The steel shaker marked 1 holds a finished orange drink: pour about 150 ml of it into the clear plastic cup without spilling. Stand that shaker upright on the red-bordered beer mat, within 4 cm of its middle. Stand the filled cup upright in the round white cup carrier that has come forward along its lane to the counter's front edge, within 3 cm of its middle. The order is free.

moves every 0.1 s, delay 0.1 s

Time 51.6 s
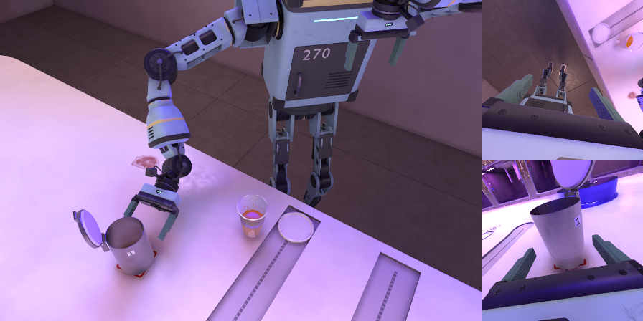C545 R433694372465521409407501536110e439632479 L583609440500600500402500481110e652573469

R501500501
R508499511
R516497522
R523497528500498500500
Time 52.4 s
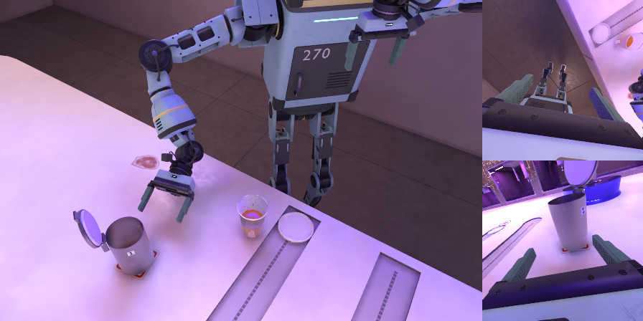C545 R448693389474521406404501527110e434627487 L583609440500600500402500481110e652573469

R536499524500488500500
R538499523500487500500
R539498521500486500500
R540500520500486500500
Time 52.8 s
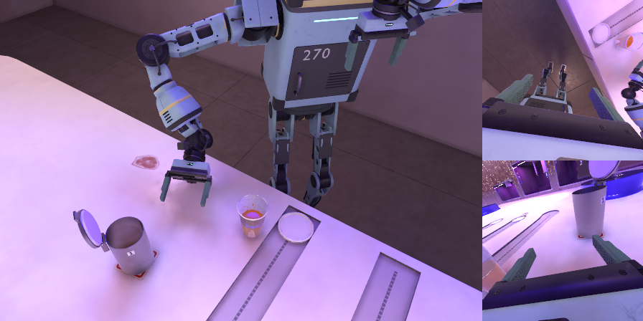C545 R464692399492521403400501508110e432624491 L583609440500600500402500481110e652573469

R541500518499487500500
R542501515500487500500e501501496
R541501511500488500500
R540500506500490500500
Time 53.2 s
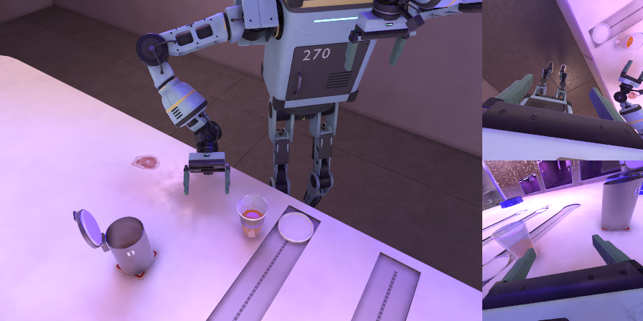C545 R482693406510521403401500490110e433625490 L583609440500600500402500481110e652573469

R540501503500491499500
R537502498500493499500
R534502493500495500500
R528502487500497500500
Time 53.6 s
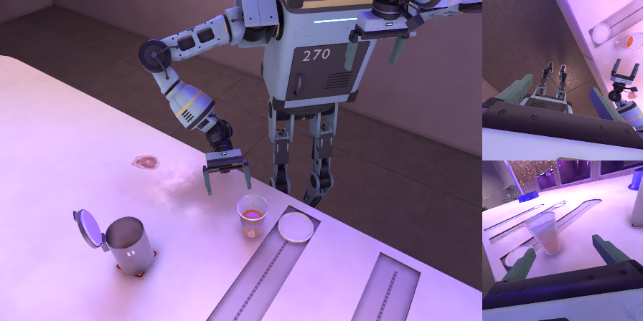C545 R498693406520521404402501479110e436630485 L583609440500600500402500481110e652573469

R523502483500498500500
R517502481
R512503481
R508502483
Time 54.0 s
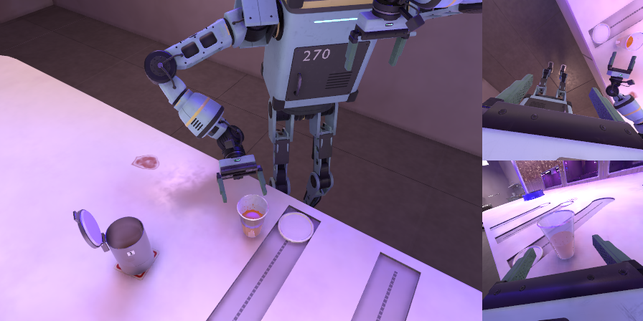C545 R506694398522521405403501478110e440635479 L583609440500600500402500481110e652573469

R505502485
R502501491
hold
hold
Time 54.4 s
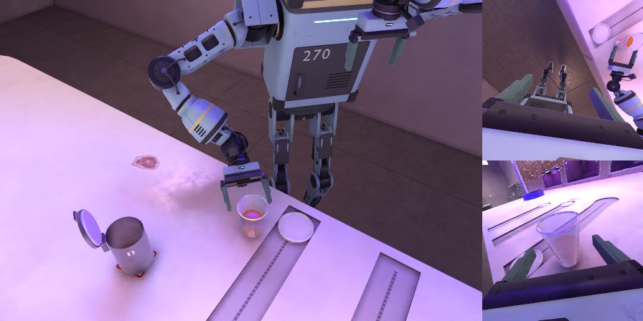C545 R507695394522521405403501478110e442636476 L583609440500600500402500481110e652573469

hold
R501501496
R502501491e505500493
R503501486e506500490
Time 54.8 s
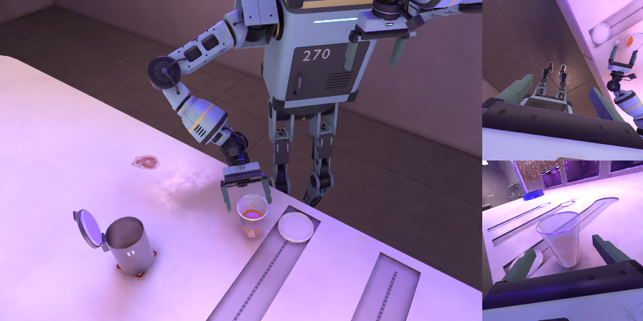C545 R508695393522521405403501478110e443636475 L583609440500600500402500481110e652573469

R504501483500500500497
R504503483
R504499483
R504500486500500500497
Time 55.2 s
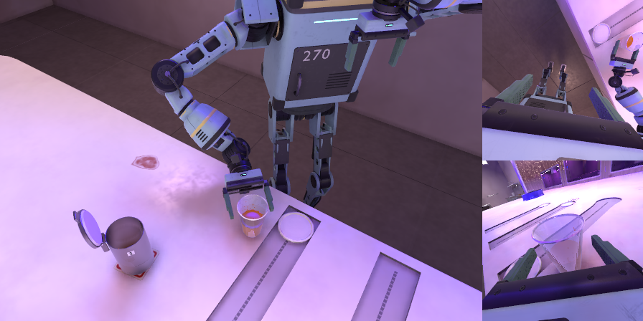C545 R509695385522521405402501478107e446638471 L583609440500600500402500481110e652573469

R502501489
R501501494500500500497
hold
R500500500500500500497
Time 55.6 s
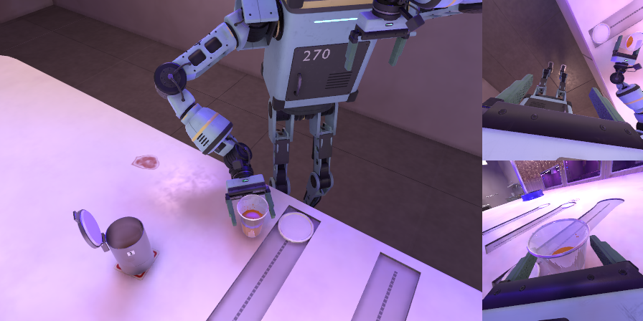C545 R510696382522521405403501478101e447638470 L583609440500600500402500481110e652573469

hold
R500500500500500500497
hold
R500500500500500500497
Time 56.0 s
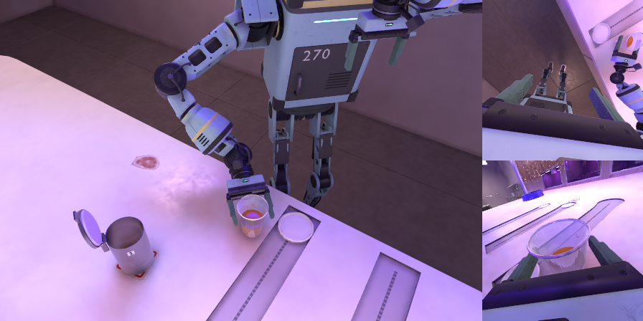C545 R510695382522521405403501478095e447638470 L583609440500600500402500481110e652573469

hold
hold
R500500500500500500497
hold
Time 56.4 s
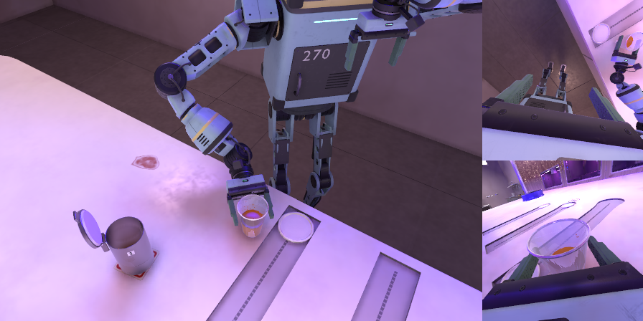C545 R510695382522521405403501478089e447638470 L583609440500600500402500481110e652573469

R500500500500500500497
hold
R500500500500500500497
hold
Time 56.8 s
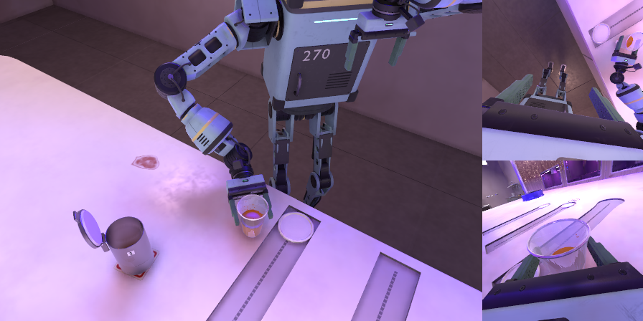C545 R510695382522521405403501478083e447638470 L583609440500600500402500481110e652573469

R500500500500500500497
hold
R500500500500500500497
hold
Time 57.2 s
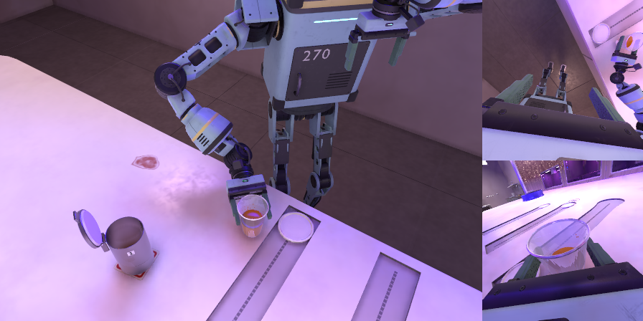C545 R510695382522521405403501478078e447638470 L583609440500600500402500481110e652573469

R500500500500500500497
hold
R500500500500500500497
hold
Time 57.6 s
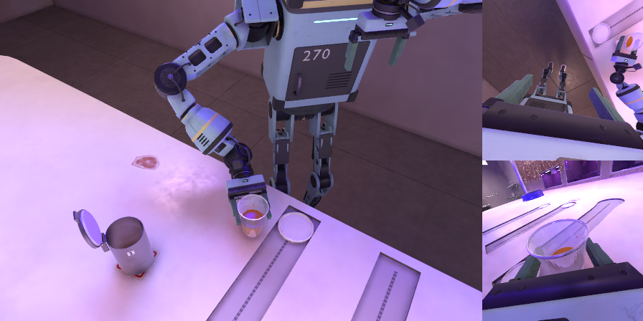C545 R510695382522521405403501478077e447638470 L583609440500600500402500481110e652573469

hold
R500498500500500500497
R500497500
R501494500
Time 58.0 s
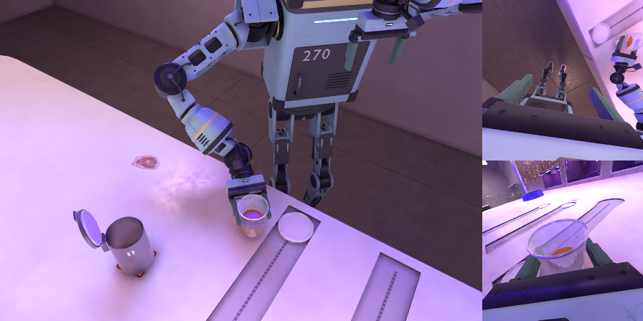C545 R510695382522521405403501478077e447638470 L583609440500600500402500481110e652573469

R502493500
R503493500
R504493500
R506493500
